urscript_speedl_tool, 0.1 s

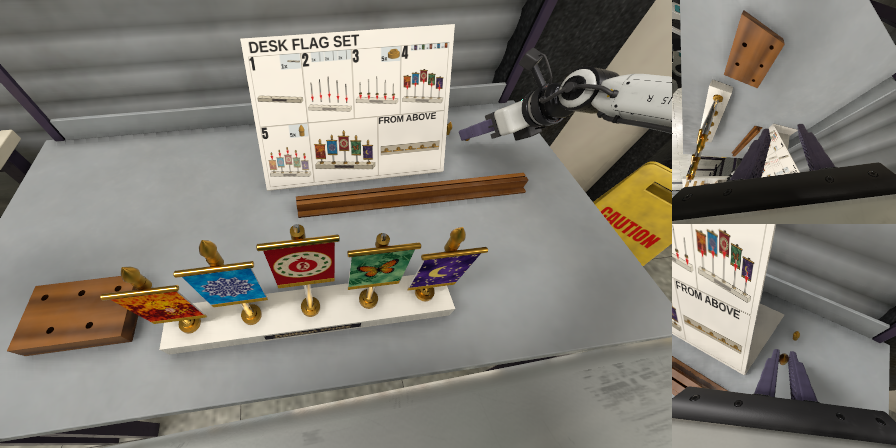R 311 476 592, -30 76 57, 88 0 48, 17. L -472 286 243, 45 74 50, -75 0 66, 51. Base. Head -10 55. Camera 548, 0 82 57, 100 0 0

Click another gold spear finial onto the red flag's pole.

speedl(in_tool([0.048, -0.064, -0.223, 0.14, -0.06, -0.14]), a=5) # right
rq_move(255) # right
speedl(in_tool([0.000, 0.000, 0.000, 0.00, 0.00, 0.00]), a=5) # left
rq_move(154) # left
set_base([0.000, 0.000, 0.00])
set_head([0.00, 0.00])
